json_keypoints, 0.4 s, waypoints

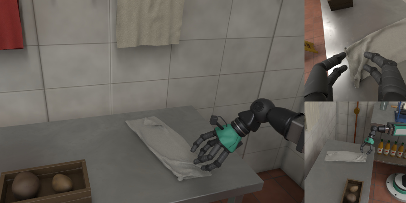R 599 296 781, 20 64 -74, 96 -30 0, 42, tips 18 -29 147, 18 29 147, -18 29 147, -18 -29 146. Camera -31 702 1350, 84 -31 -46, -32 -95 5
{"arm": {"points": [574.8, 219.5, 870.2, 568.9, 305.6, 781.2, 628.3, 287.3, 781.3], "thumb": [18.4, -29.2, 146.9], "index": [18.4, 29.0, 146.7], "middle": [-18.4, 28.8, 146.7], "ring": [-18.4, -29.2, 146.4]}}

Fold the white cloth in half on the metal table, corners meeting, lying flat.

{"arm": {"points": [587.4, 178.9, 870.8, 578.9, 265.1, 782.1, 638.9, 248.6, 782.1], "thumb": [18.4, -29.3, 146.9], "index": [18.4, 29.1, 146.6], "middle": [-18.4, 28.9, 146.7], "ring": [-18.4, -29.2, 146.3]}}
